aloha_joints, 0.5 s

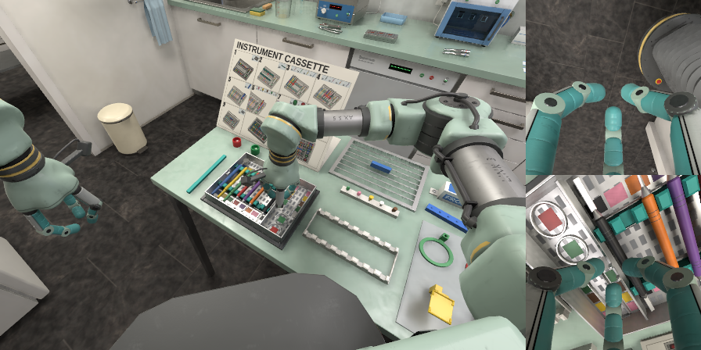R joints 83 33 -95 106 -129 100 -123, 468 -133 34, -1 0 -100, 97 -25 -1, 22, tips 0 -19 147, 16 10 147, -17 10 147. L joints 101 60 -99 120 -118 106 -66, 419 291 144, 0 -1 -100, -4 -100 1, 20, tips 0 18 146, 16 -9 147, -15 -9 147. Torso joints 414. Base. Head -11 49. Camera 103 -14 562, 64 -13 -75, -20 -98 0
[1.767, 1.040, -1.730, 2.095, -2.066, 1.843, -1.153, 0.14, 0.000, 0.018, 0.146, 0.016, -0.009, 0.147, -0.015, -0.009, 0.147, 1.443, 0.574, -1.660, 1.847, -2.249, 1.744, -2.140, 0.16, 0.000, -0.019, 0.147, 0.016, 0.010, 0.147, -0.017, 0.010, 0.147, 0.414, 0.000, 0.000, 0.000, -0.199, 0.848]

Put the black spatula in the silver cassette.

[1.766, 1.040, -1.730, 2.095, -2.066, 1.843, -1.153, 0.14, 0.000, 0.019, 0.147, 0.015, -0.009, 0.146, -0.015, -0.009, 0.147, 1.455, 0.565, -1.664, 1.884, -2.255, 1.752, -2.130, 0.16, 0.000, -0.020, 0.147, 0.016, 0.009, 0.147, -0.017, 0.010, 0.147, 0.414, 0.000, 0.000, 0.000, -0.200, 0.848]
